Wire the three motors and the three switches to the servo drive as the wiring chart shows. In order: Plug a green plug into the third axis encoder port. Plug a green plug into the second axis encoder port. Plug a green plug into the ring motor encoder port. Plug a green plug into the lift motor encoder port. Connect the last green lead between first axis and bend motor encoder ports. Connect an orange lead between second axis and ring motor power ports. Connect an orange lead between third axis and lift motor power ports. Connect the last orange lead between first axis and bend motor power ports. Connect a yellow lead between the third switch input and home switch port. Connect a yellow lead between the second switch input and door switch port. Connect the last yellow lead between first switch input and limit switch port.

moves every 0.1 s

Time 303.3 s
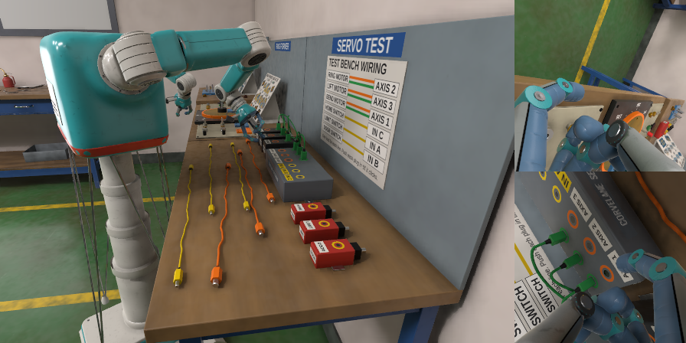C523 R505575513563570467501543590000t500526579i528500623m500528623r515500593e496499475 L402575624466570562410457498000t500474578i528500623m500472623r515500592e361500612

L500498498 B498498452
L501499499 B498497442
R501499500 B498495434
B498493428
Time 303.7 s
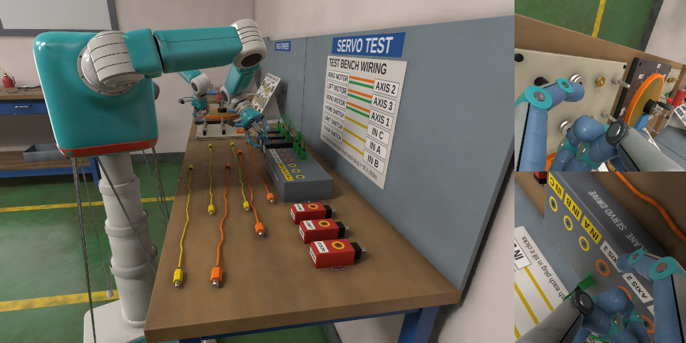C523 R509575490555570455518542589000t500526579i528500623m500528623r515500592e493499457 L429575619478570568411457515000t500474579i528500623m500472623r515500592e383500615

R499498499r503500492 L500498499 B498491426
R500499499r503500492 B497488426
B496485429
B496483432
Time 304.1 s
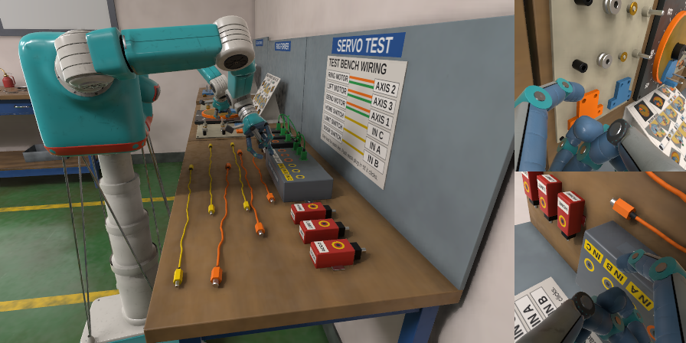C523 R509575464544570444537542582000t500526578i528500623m500528623r515500593e486499435 L460575608494570571417457535000t500474579i528500623m500472623r515500592e414500614

B496480439
B495477449
B495474457
R498497501 B496473462
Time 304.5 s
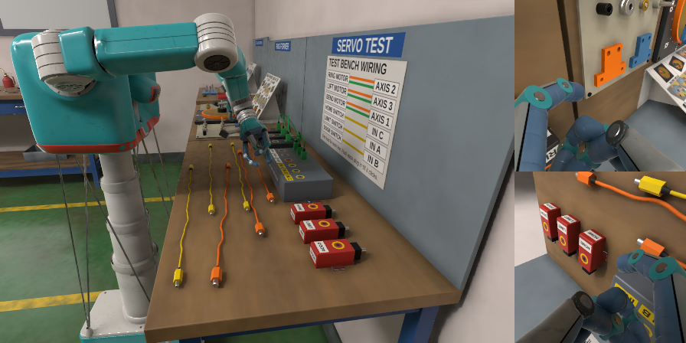C523 R505575448535570438549542576000t500526579i528500623m500528623r515500592e478499422 L478575597504570571422457547000t500474578i528500623m500472623r515500592e435500609

B497471475
L499499500
hold
L497498501
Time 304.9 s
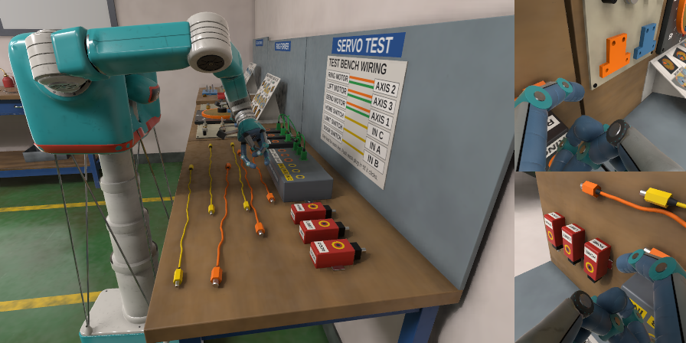C523 R504575446534570437551542575000t500526579i528500623m500528623r515500592e475498419 L479575595506570571423457548000t500474579i528500623m500472623r515500592e439500608

R500499500r503500491
Rr504500491
hold
hold
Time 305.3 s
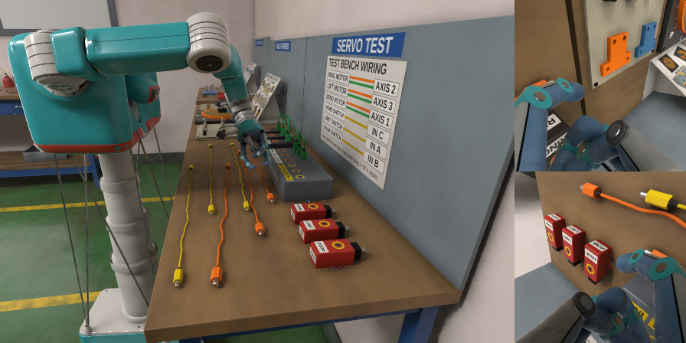C523 R504575445533570437551542575000t500526579i528500623m500528623r515500592e474498418 L480575595506570571424457549000t500474578i528500623m500472623r515500592e440500607

hold
hold
hold
R500500500 L500500500 B500500500
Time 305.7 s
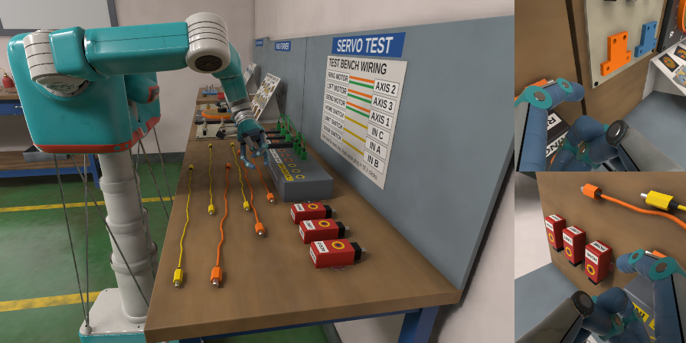C523 R504575445533570437551542575000t500526579i528500623m500528623r515500592e474498418 L480575595506570571424457549000t500474579i528500623m500472623r515500592e440500607

R500502500 L500501500
R500503499500499500500 L500502499
R503504503 L500504502
R504504504500499500500r503500492 L500505503
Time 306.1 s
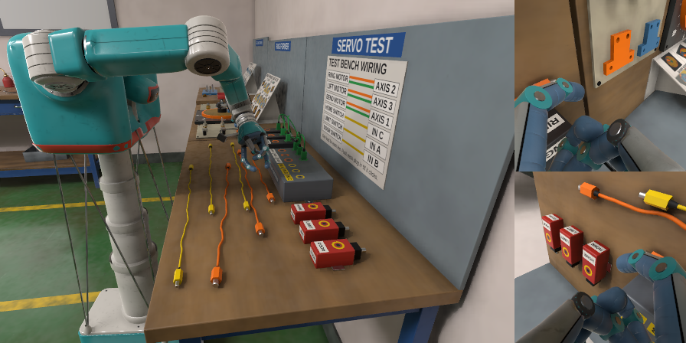C523 R504577445533570437551543575000t500526578i528500623m500528623r515500592e473500418 L481576594507570571424457549000t500474579i528500623m500472623r515500592e441501607

R501503502 L499503502
R500503499 L500502500
R501504498 L503503499
R502504499 L505504499
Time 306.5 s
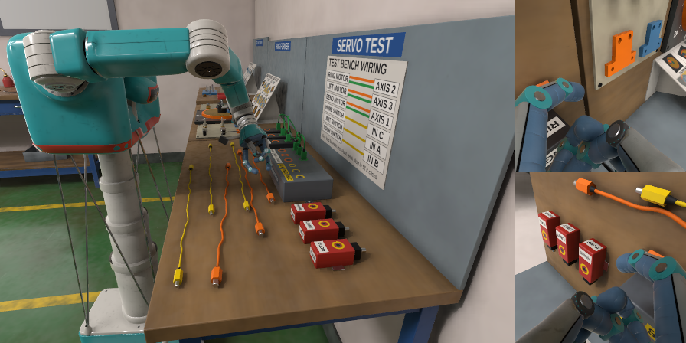C523 R506579445534570438550542575000t500526579i528500623m500528623r515500592e474502419 L481578595507570571424457549000t500474578i528500623m500472623r515500593e441502607

R501504499 L503504499
R500504499 L502504499
R501504499500499500500 L501504500500501500500
R502504500r503500492 L501504500
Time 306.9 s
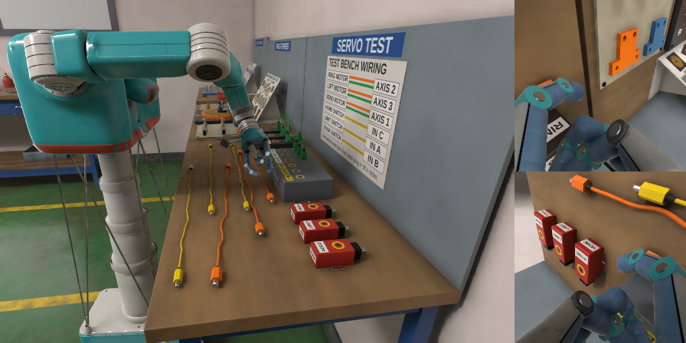C523 R507582445535570438549543576000t500526579i528500623m500528623r515500592e474503420 L483581595507570571424457549000t500474579i528500623m500472623r515500592e442504606

R502504500 L502503500
R501503500 L502503500
R501503500 L501503500
R501503500 L501503500
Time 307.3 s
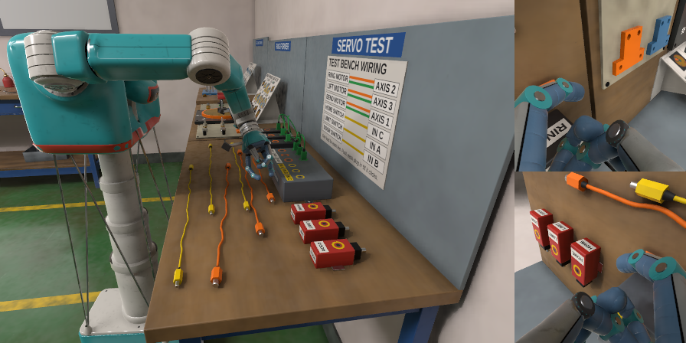C523 R508584445535570438549543576000t500526579i528500623m500528623r515500592e474505420 L484583595507570571424457549000t500474578i528500623m500472623r515500592e443506605

R501503500500499500500 L501503501
R501503500 L501504501
R501503500 L500504500
R501504500 L500503500
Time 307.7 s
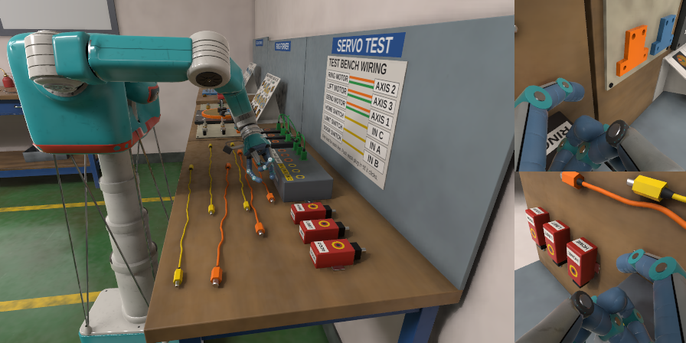C523 R509586445535570438549543576000t500526579i528500623m500528623r515500592e474507421 L484586595507570571424457549000t500474579i528500623m500472623r515500592e443507604

R502504500 L501503500
R502503500 L501503500
R501502500r503500491 L501503500
R501503500r504500491 L501503500
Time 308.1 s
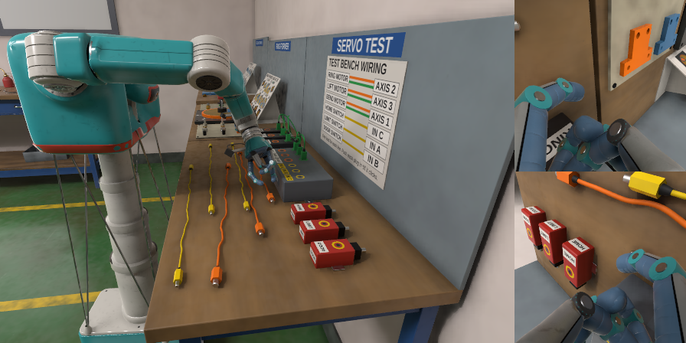C523 R510588445535570438549543576000t500526578i528500623m500528623r515500592e474509421 L485588596507570571424457549000t500474579i528500623m500472623r515500592e444509604

R501504500 L501503500
R501504500 L501503500
R501503501 L500504500
R500503501 L500504500
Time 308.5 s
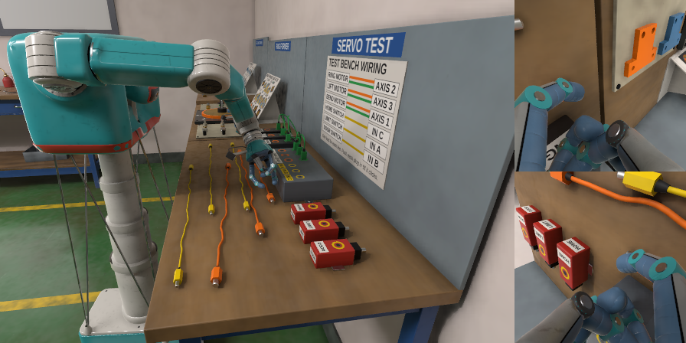C523 R510591446535570438549543576000t500526579i528500623m500528623r515500592e474511422 L486591596507570571424457549000t500474578i528500623m500472623r515500592e445510603

R500503500 L501503500
R501503500 L501503500
R501503500 L501504500
R501503500r503500492 L500504501
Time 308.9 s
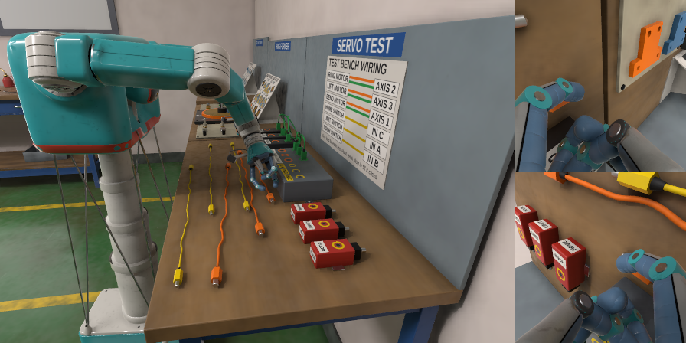C523 R511593446535570438549543576000t500526579i528500623m500528623r515500592e474513423 L487593596507570571424457549000t500474579i528500623m500472623r515500592e445512602

R501503500 L500503501
R501504500 L501503500
R500504501 L502504500
R500504501 L501504500
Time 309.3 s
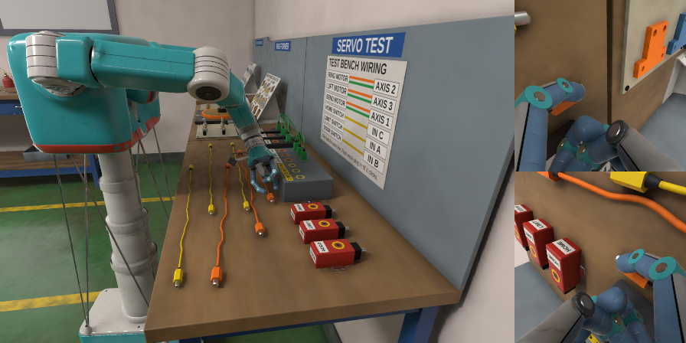C523 R512596446535570438549543576000t500526579i528500623m500528623r515500592e474515424 L488595596507570571424457549000t500474578i528500623m500472623r515500592e446514602

R501503500 L501504500
R500503500 L501503500
R499504500 L500503500
R499503501 L500502501
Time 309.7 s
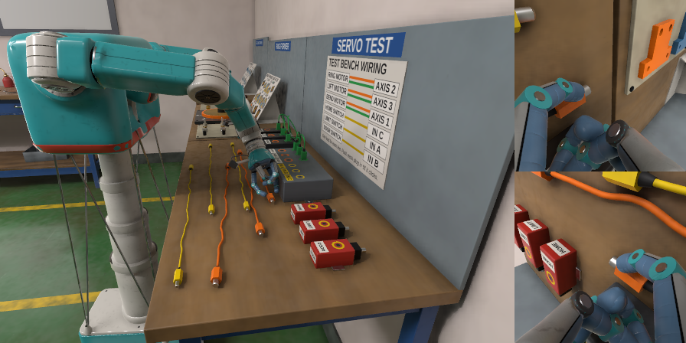C523 R512598446535570438549543576000t500526579i528500623m500528623r515500592e473517424 L488598596507570571424457549000t500474579i528500623m500472623r515500592e446515601

hold
R500498500 L499499500
hold
hold
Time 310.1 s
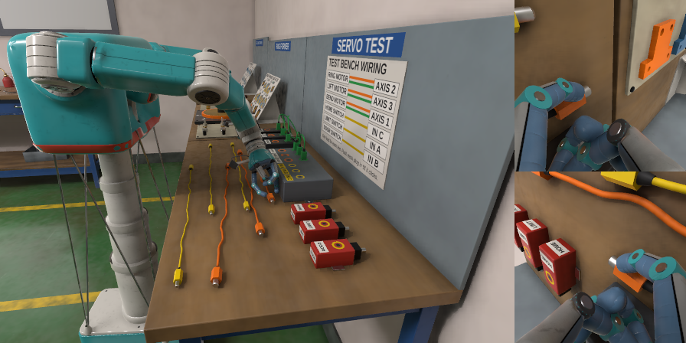C523 R512598446535570438549543576000t500526578i528500623m500528623r515500592e473517424 L488598596507570571424457550000t500474579i528500623m500472623r515500592e446515601

Rt500497506
R499499500500499499500 L499499499500501500500
R499500501 L499500498499502500500
R499501500t500498507 L499501499
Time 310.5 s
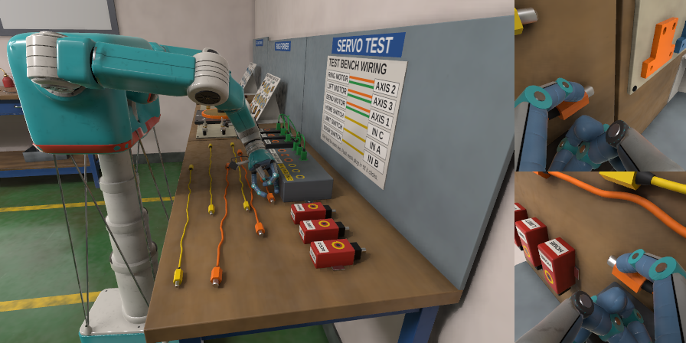C523 R512599446536570439548542577000t500526578i528500623m500528623r515500592e473517424 L488598596508571570425457551000t500474578i528500623m500472623r515500592e446515601

R499503500 L499502500
R499503500 L499503499
R499502500 L499503499500501499500
R499502500 L499502500
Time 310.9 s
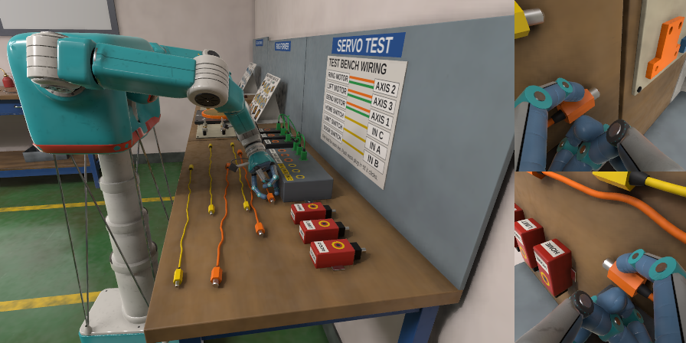C523 R512600446536570438548542577000t500526579i528500623m500528623r515500592e473519425 L488600595509571570426458552000t500474579i528500623m500472623r515500592e446517601

L499501500500500500500
R499500499
Rt500497506 L499499499
L499499500
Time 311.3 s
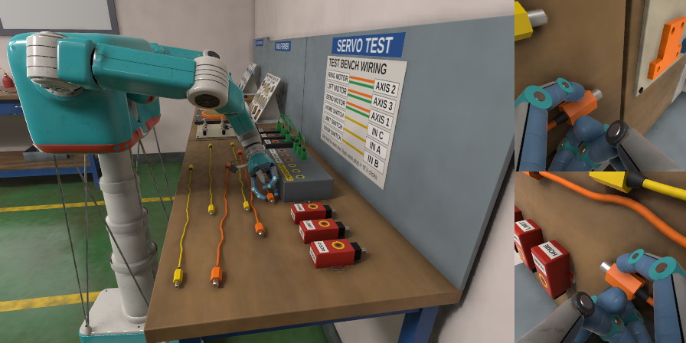C523 R512601446536570439548542577000t500526578i528500623m500528623r515500592e473519425 L488601595509571570426458552000t500474578i528500623m500472623r515500592e446517600

R500499500
R500500500t500498507 L499500501
R499500500 L499500500
R499499500
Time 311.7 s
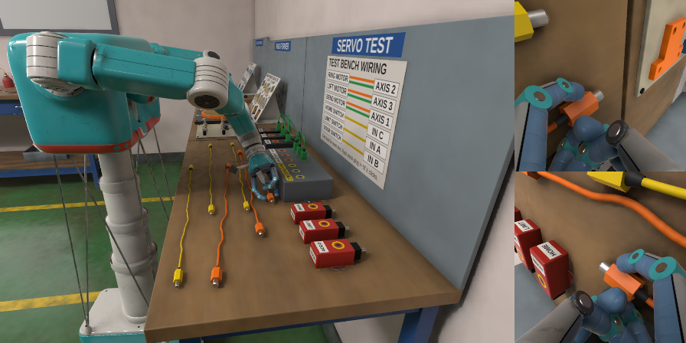C523 R512602446536570438548542577000t500526579i528500623m500528623r515500592e473520425 L488601595509571570426458552000t500474579i528500623m500472623r515500592e446518600

R499499501 L499499500
L499500500
R499500500
hold
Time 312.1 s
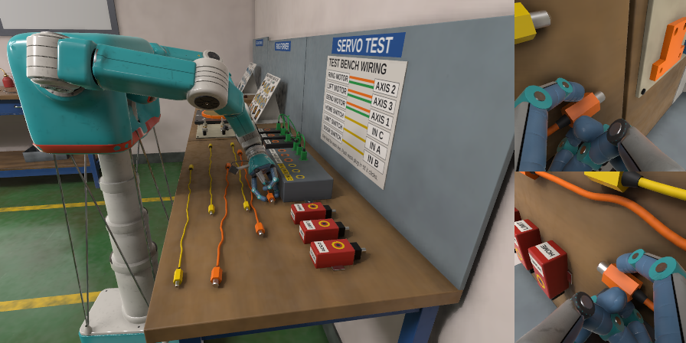C523 R512602446536570438548542577000t500526578i528500623m500528623r515500592e472520425 L488602595509571570426458552000t500474579i528500623m500472623r515500592e446518600

R500499500t500497506 L499499500
R500499500 Le502498498
hold
Rt500498507
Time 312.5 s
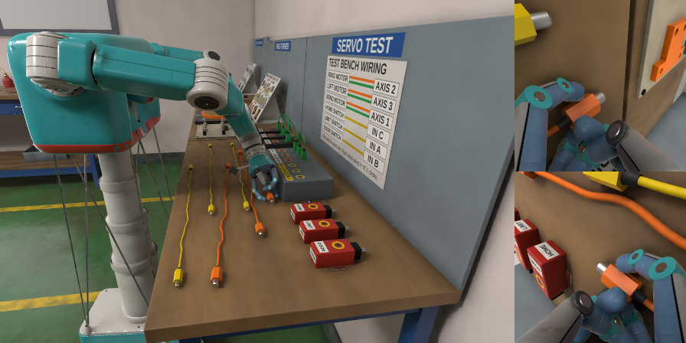C523 R513602446536570439548542577000t500525578i528500623m500528623r515500592e472521425 L488602595509571570426458552000t500474578i528500623m500472623r515500592e447517600

R499499500 L499499499
hold
Ri502500501
L500498500
